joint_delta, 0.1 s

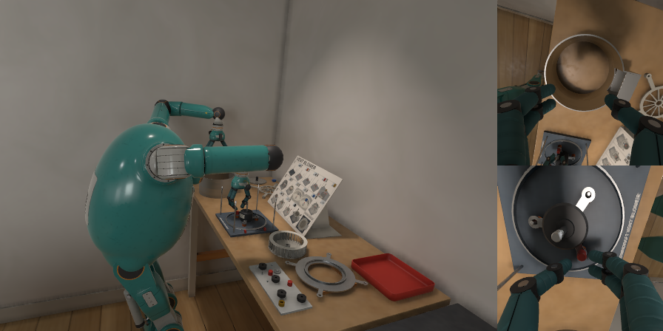R joints 103 30 -87 101 91 -75 -96, 382 44 72, -1 3 -100, -99 -15 0, 22, tips 0 -20 146, 12 19 147, -12 19 147. L joints 97 105 -80 113 -74 88 42, 379 419 217, 0 1 -100, 98 21 1, 68, tips 0 43 145, 12 -42 147, -12 -42 147. Torso joints 468. Base. Camera -115 -1180 615, 39 89 -25, 92 -38 8

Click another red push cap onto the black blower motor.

R540544526529550474530501t500500500i500500500m500500500 L500500500500500500500501t500500500i500500500m500499500
